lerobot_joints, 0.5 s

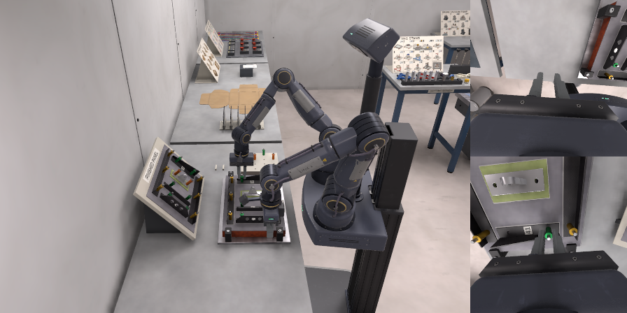R joints 6 43 21 103 -47 50 -53, 464 -139 938, 1 0 -100, 99 13 1, 15. L joints -14 -5 -32 120 -25 60 1, 300 356 1073, 0 0 -100, 13 -99 0, 22. Torso joints 589. Base. Camera 255 1279 1966, 14 -83 -54, -99 -15 -3
{"right_j1.pos": 6.0, "right_j2.pos": 43.5, "right_j3.pos": 20.7, "right_j4.pos": 102.7, "right_j5.pos": -46.8, "right_j6.pos": 49.8, "right_j7.pos": -52.5, "right_grip.pos": 13, "left_j1.pos": -13.7, "left_j2.pos": -5.2, "left_j3.pos": -32.5, "left_j4.pos": 120.4, "left_j5.pos": -25.5, "left_j6.pos": 59.9, "left_j7.pos": 0.7, "left_grip.pos": 20, "t1.pos": 589.1, "forward.pos": 0.0, "left.pos": 0.0, "turn_left.pos": 0.0}

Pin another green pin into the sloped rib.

{"right_j1.pos": 6.0, "right_j2.pos": 43.3, "right_j3.pos": 20.7, "right_j4.pos": 103.0, "right_j5.pos": -46.8, "right_j6.pos": 49.8, "right_j7.pos": -52.4, "right_grip.pos": 27, "left_j1.pos": -13.8, "left_j2.pos": -5.4, "left_j3.pos": -32.4, "left_j4.pos": 120.4, "left_j5.pos": -25.6, "left_j6.pos": 60.0, "left_j7.pos": 0.8, "left_grip.pos": 20, "t1.pos": 589.2, "forward.pos": 0.0, "left.pos": -0.1, "turn_left.pos": 0.0}
